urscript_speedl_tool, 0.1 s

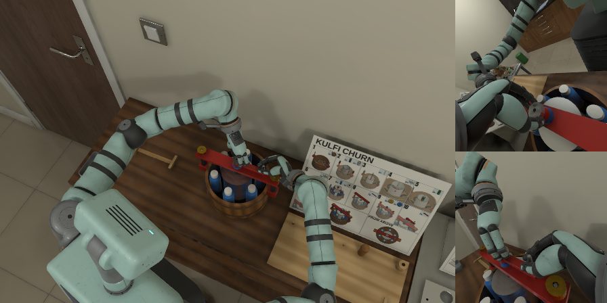R 64 1122 592, -84 53 13, 16 0 99, 2, tips 13 32 105, 18 46 105, 3 47 105. L -9 1120 624, 0 100 0, -53 0 85, 24, tips 12 -21 104, 18 -58 106, 3 -56 105. Base. Camera 1352, -3 86 50, 100 4 0

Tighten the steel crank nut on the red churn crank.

speedl(in_tool([0.000, 0.000, 0.000, 0.00, 0.00, 0.00]), a=5) # right
rq_move(249) # right
set_thumb([0.000, 0.000, 0.000]) # right
set_index([0.000, 0.000, 0.000]) # right
set_middle([0.000, 0.000, 0.000]) # right
speedl(in_tool([0.001, -0.005, 0.000, 0.04, -0.02, -2.02]), a=5) # left
rq_move(171) # left
set_thumb([0.007, 0.017, 0.002]) # left
set_index([0.003, -0.013, 0.001]) # left
set_middle([-0.001, -0.014, -0.002]) # left
set_base([0.000, 0.000, 0.00])
